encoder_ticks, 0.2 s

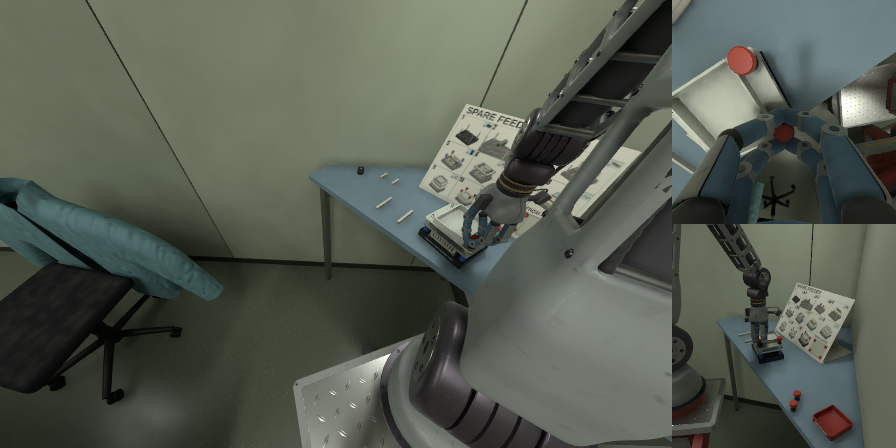R joints 48 8 137 0 35 144, 533 -261 112, 0 0 -100, -98 22 0, 0, tips 18 -5 146, 18 5 146, -18 5 146, -18 -4 146. Torso joints 355. Base. Camera 307 166 527, 66 -21 -73, -30 -95 0
2599,2143,3604,2049,2445,3686,0,18,-5,146,18,5,146,-18,5,146,-18,-4,146,355,0,0,2048

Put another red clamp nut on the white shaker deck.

2600,2145,3603,2049,2443,3933,0,18,17,133,18,-27,125,-18,-27,125,-18,28,124,355,0,0,2048
